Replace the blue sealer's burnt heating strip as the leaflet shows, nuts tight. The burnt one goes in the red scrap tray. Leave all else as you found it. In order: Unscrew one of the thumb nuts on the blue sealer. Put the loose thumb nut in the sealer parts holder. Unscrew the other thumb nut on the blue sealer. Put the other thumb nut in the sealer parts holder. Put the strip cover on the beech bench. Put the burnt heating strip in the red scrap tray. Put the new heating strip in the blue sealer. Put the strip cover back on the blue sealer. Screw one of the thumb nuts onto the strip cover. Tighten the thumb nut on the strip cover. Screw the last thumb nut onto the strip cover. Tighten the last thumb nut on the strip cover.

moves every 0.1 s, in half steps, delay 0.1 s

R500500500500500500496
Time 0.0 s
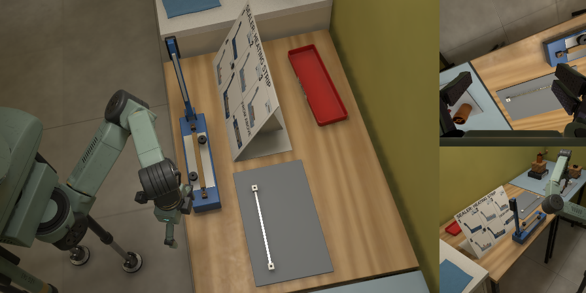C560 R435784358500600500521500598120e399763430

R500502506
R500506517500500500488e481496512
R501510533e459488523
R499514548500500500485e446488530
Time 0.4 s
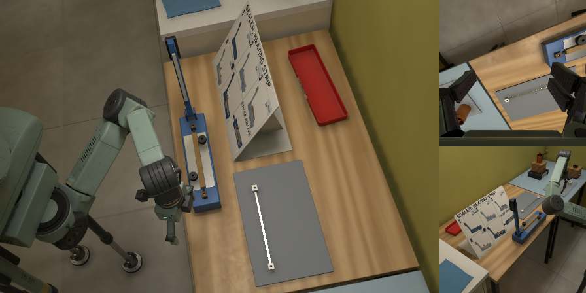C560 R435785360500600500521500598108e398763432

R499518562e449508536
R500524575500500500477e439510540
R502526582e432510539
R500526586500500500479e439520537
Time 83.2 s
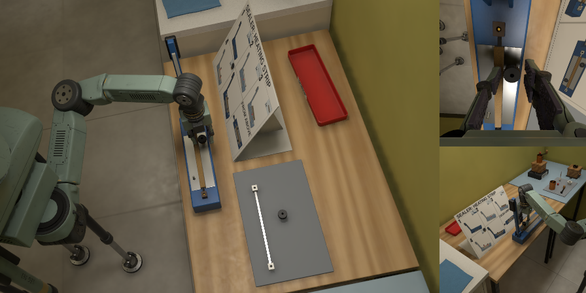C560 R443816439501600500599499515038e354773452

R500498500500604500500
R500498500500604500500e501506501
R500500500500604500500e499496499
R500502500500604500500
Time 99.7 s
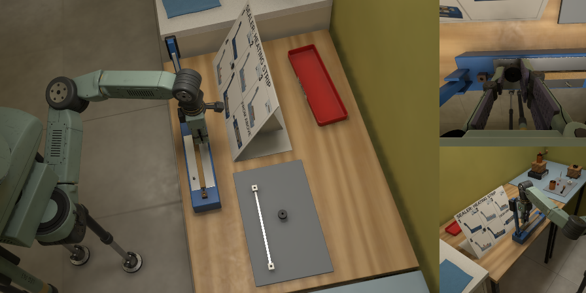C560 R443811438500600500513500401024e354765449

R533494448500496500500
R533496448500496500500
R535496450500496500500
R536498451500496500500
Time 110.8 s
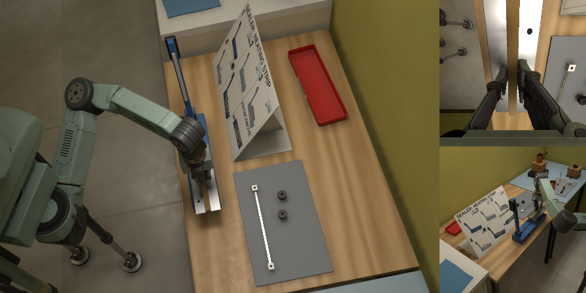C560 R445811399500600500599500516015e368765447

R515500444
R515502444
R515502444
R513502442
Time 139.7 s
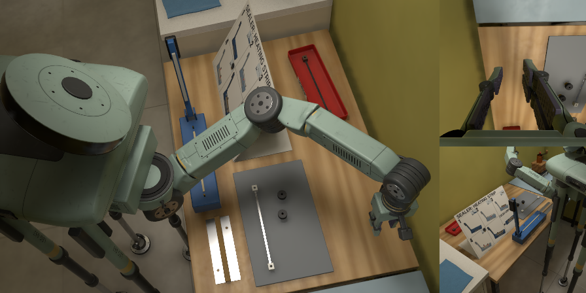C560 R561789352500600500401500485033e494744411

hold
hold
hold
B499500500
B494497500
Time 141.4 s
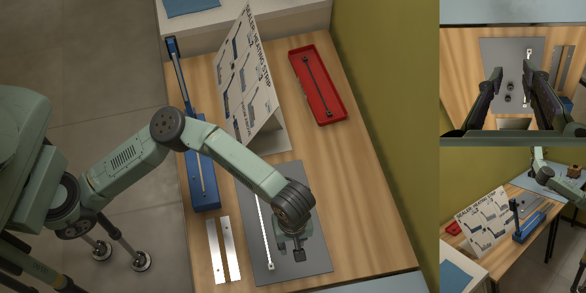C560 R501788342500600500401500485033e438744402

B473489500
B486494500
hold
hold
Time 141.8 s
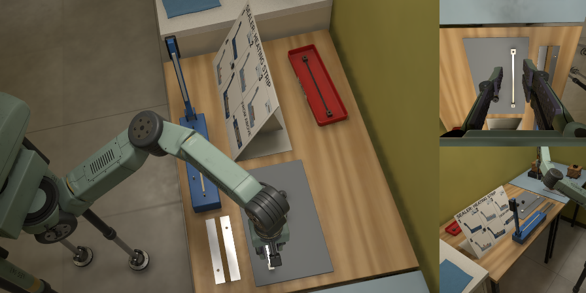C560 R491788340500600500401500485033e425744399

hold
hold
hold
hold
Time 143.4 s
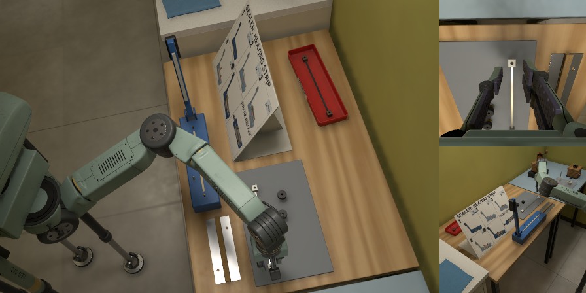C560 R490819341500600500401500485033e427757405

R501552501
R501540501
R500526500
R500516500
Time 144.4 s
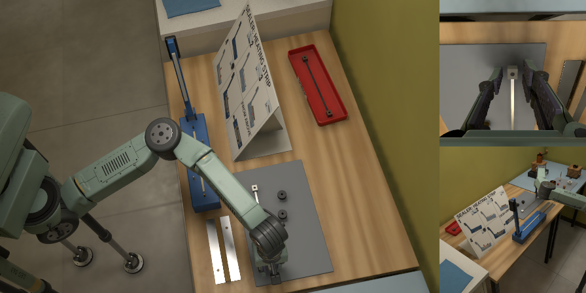C560 R490831341500600500401500485033e428763406

R500500497
hold
hold
R500500500500500500476
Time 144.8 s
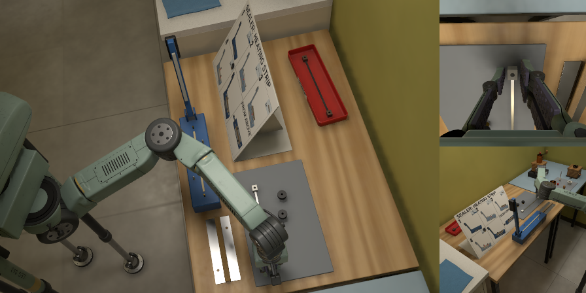C560 R490831341500600500401500485025e428763406

hold
hold
hold
hold
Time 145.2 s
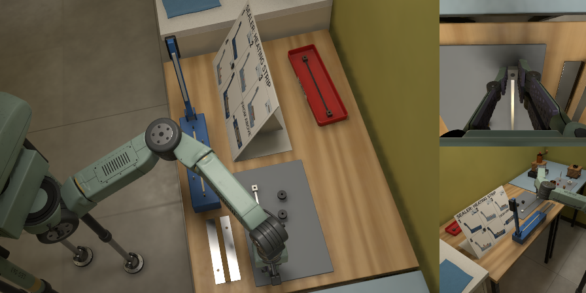C560 R490831341500600500401500485016e428763406

hold
hold
hold
R500494500
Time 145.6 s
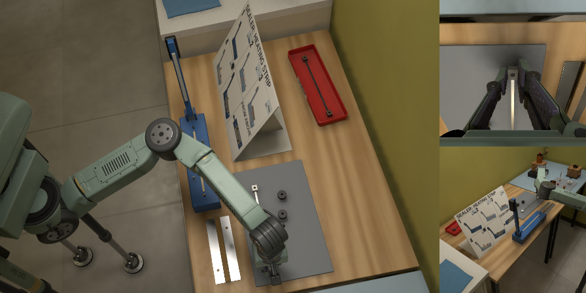C560 R490831341500600500401500485016e428763406

R500484500
R500472500
R497462500
R489456506
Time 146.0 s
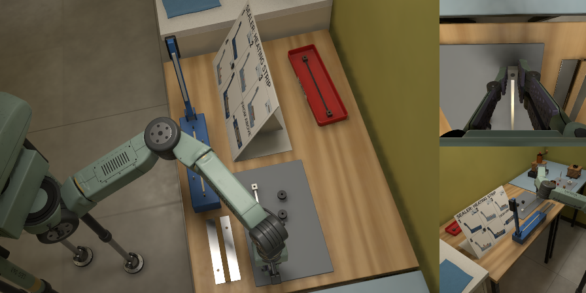C560 R490828341500600500401500485015e428762406

R481450512
R474454519
R466458522
R460466528
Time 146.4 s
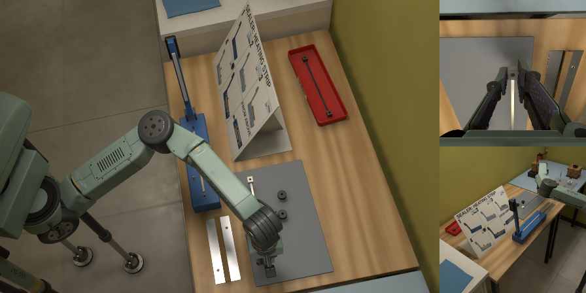C560 R486818343500600500401500485015e425756409

R459468532
R457474533
R457482533
R456490535501498501500
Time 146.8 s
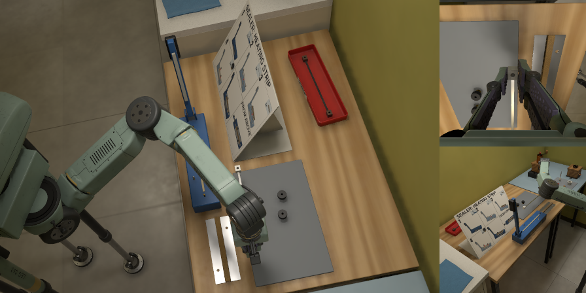C560 R478811349500600500401500485015e418752417

R456496538
R457498539
R458498543
R458498546
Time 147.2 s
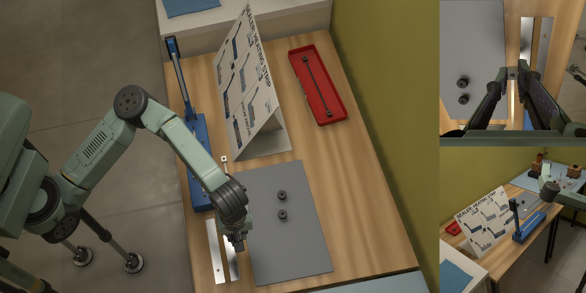C560 R468810357500600500401500484015e409750425

R461498543
R464498543
R465498545
R464498546499498501500
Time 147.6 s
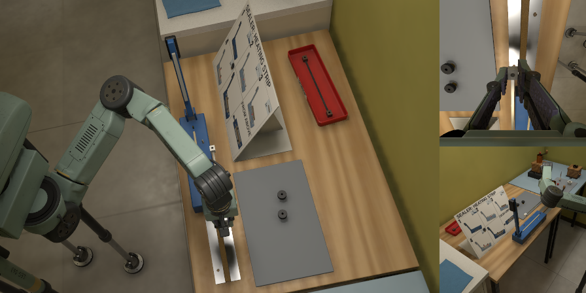C560 R460809367500600500401500484015e399750434

R464500546
R465500548
R468500548501500501500
R468502550
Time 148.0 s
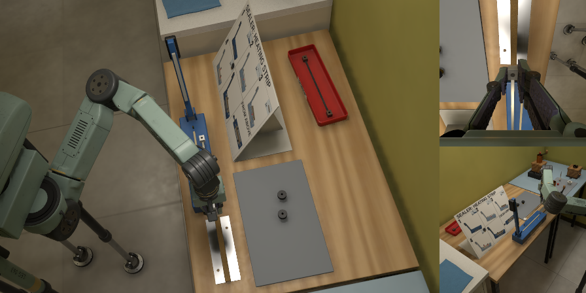C560 R452809376500600499401500484015e388751441

R471504551
R477510545
R483516539
R485520534
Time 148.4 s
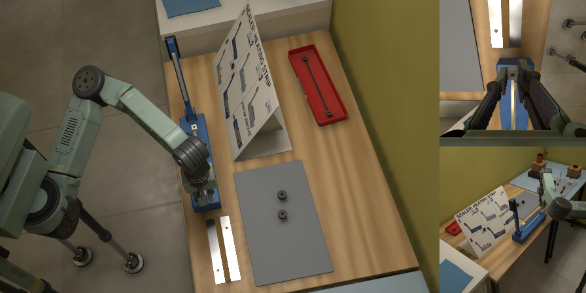C560 R446810387500600499401500484015e378753446

R490518527
R494512517
R497508508
hold
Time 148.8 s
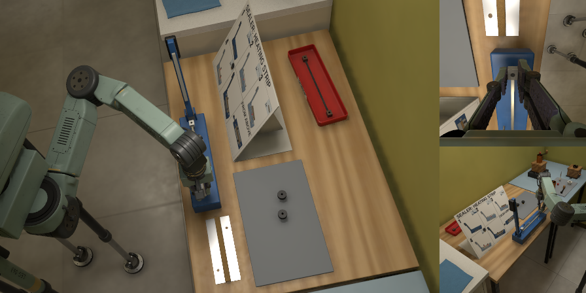C560 R444814392500600499401500484015e373755448

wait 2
R500500500
R501502501
R501504501
R501506501
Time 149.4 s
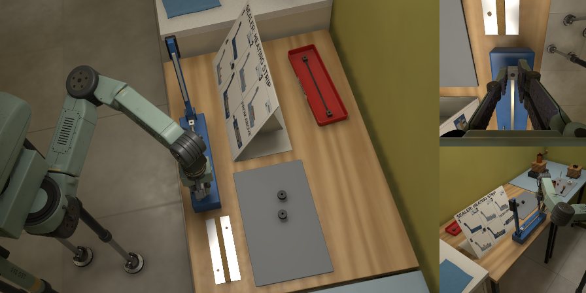C560 R444814393500600500401500484015e373755448

hold
R500504500
hold
R500502500
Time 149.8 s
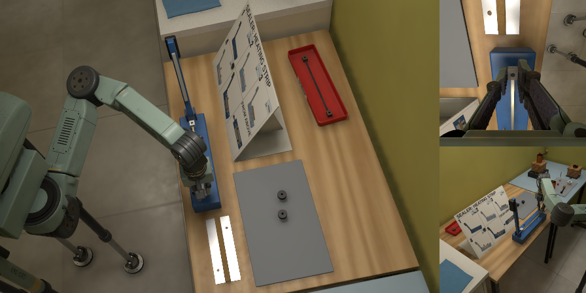C560 R444815393500600500401500484015e373756448

hold
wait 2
R500502500
R499502499
R499504499
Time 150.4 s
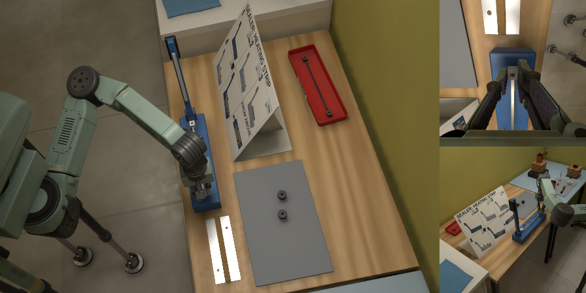C560 R444816393500600500401500484015e373756448

hold
R500504500500498500500
R500504500
R500506500
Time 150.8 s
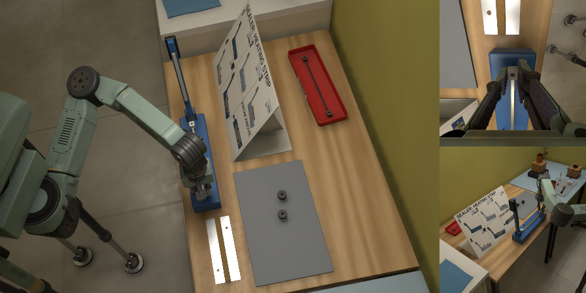C560 R444817393500600500401500483015e373756448

R500506500
R500506500
hold
hold
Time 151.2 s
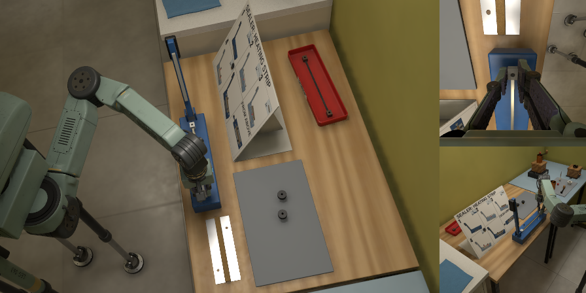C560 R444818393500600500401500483015e373757448

hold
R500504500
R500506500
R500506500
R500504500
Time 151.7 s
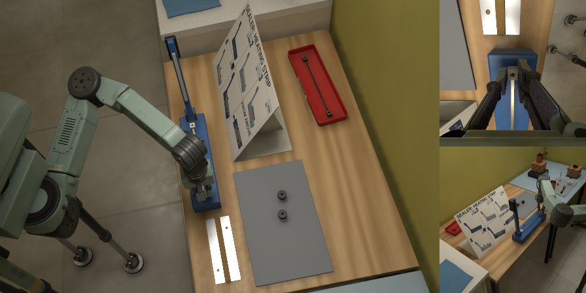C560 R444819393500600500401500483015e373757449

R500504500
R500504500
hold
hold
R500504500500500500517
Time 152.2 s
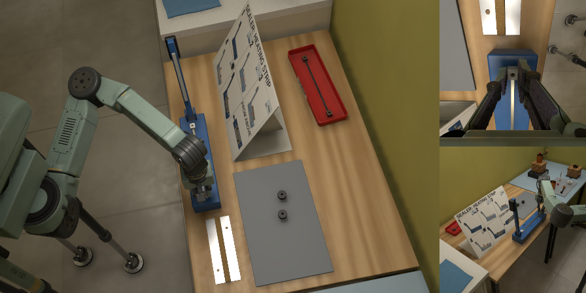C560 R444819393500600500401500483015e373758449

hold
hold
hold
hold
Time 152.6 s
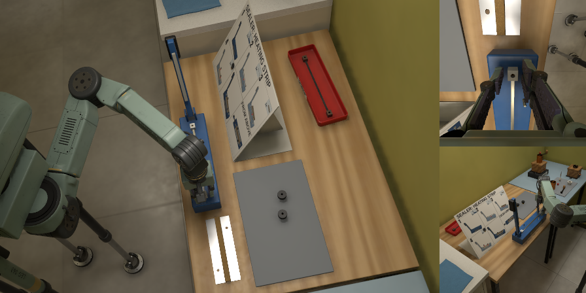C560 R444820393500600500401500483033e373758449

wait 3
R500492500
R500484500
R501474499
R503470494
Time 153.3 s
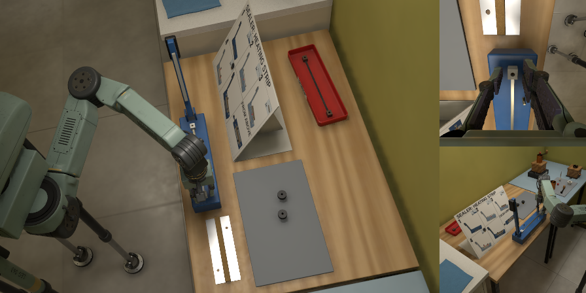C560 R444818393500600500401500483033e373757449

R507478476
R512488458
R515494446
R516498445
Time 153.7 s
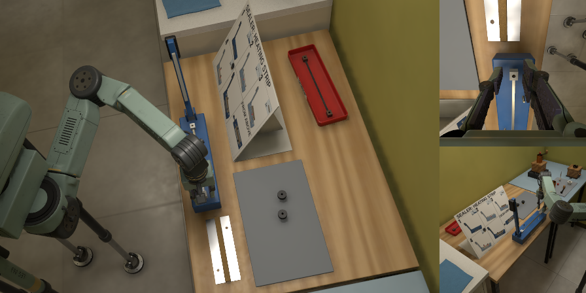C560 R445813388500600500401500483033e377754447

R516498445
R518496446
R518500449
R518508449
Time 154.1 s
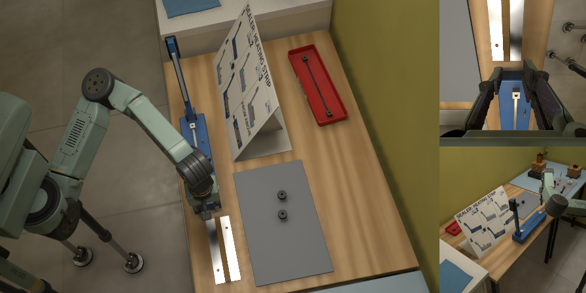C560 R449813376500600500401500483033e387752442

R515516449
R513520454
R512524455
R513530456
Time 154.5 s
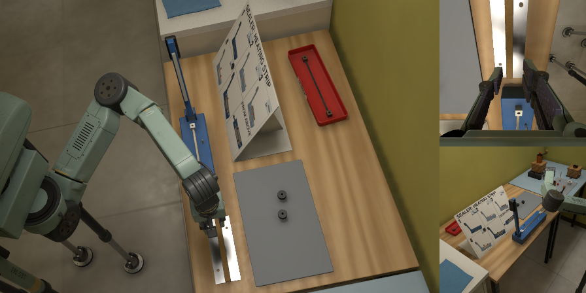C560 R452815366500600500401500483033e396752437

R513536459
R512540463
R507542476
R504544490
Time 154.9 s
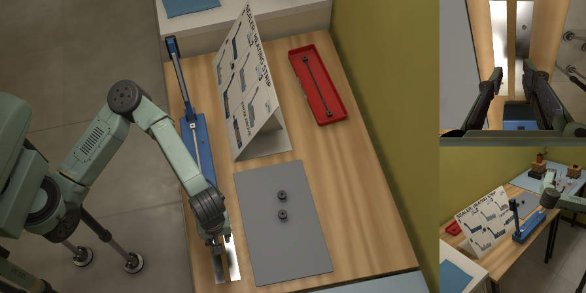C560 R455823357499600500401499483033e405755432

R501540499
R500532500
R500520500
R500512500
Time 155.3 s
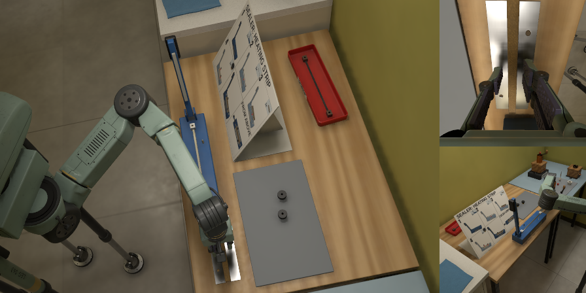C560 R456831356500600500401500483033e407758431

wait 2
R500500500
hold
R500500500500500500491
hold
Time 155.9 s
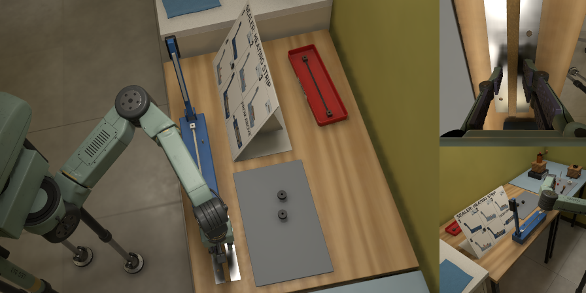C560 R456833356500600500401500483033e407759431

R500500503500500500468
hold
hold
hold
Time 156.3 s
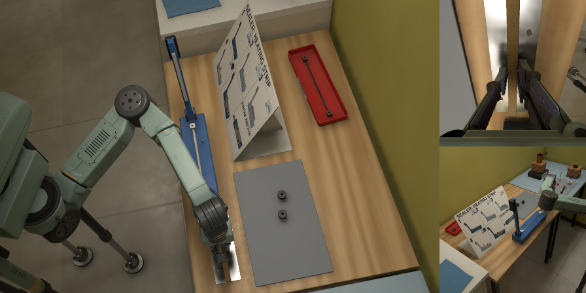C560 R456833356500600500401500483016e407759431

hold
hold
hold
hold
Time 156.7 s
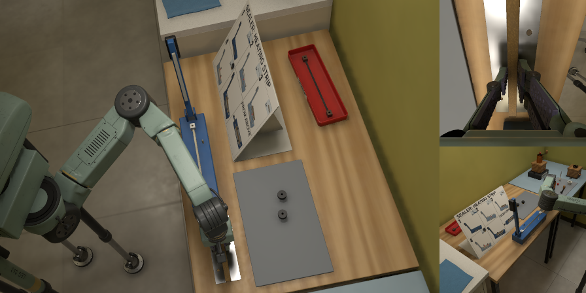C560 R456833356500600500401500483015e407759431

R500494500
R500486500
R500474500
R500462500
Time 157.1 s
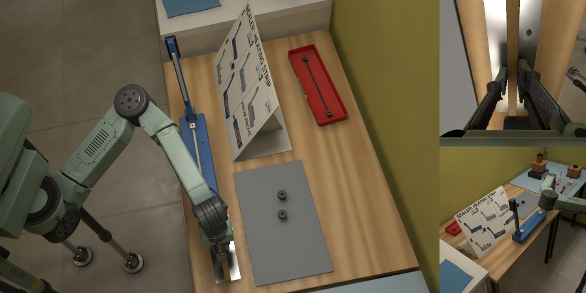C560 R456831356500600500401500483015e407759431

R501450501
R500444506
R498442513
R495446524
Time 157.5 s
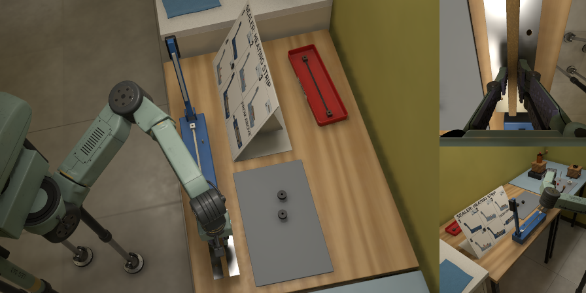C560 R456820357500600500401500483015e405754431

R492458535
R488470545
R484480552
R481486558
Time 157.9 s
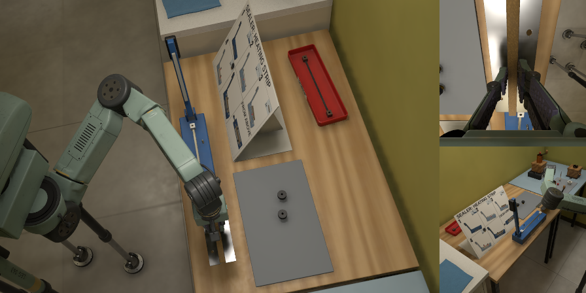C560 R454812365500600500401500483015e398751435

R482490559
R484492558
R484496558
R485498556
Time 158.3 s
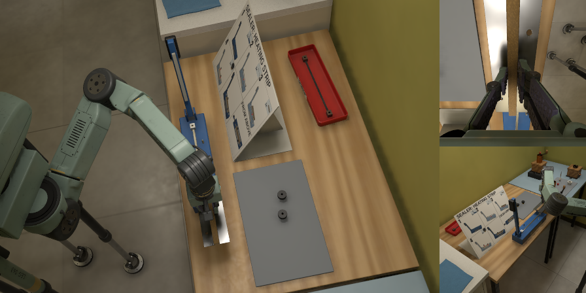C560 R450810377500600499401500483015e387751441

R485498556
R484498555
R482498556
R484500558
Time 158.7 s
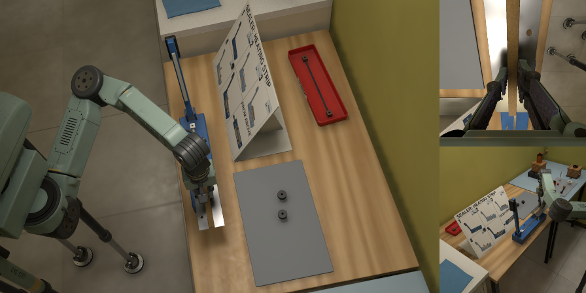C560 R446810389500600499401500483015e378753446

R487502558
R489502558
R488504559
R485506559
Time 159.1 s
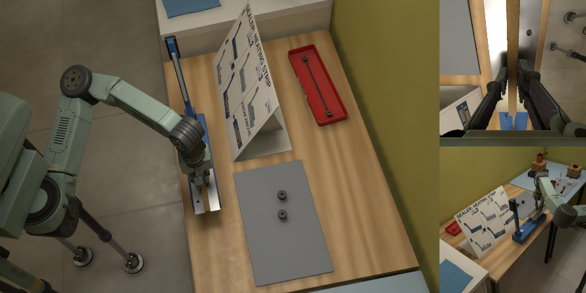C560 R443810402500600500401500483015e368755449

R487508558
R489508558
R489508555
R491508548
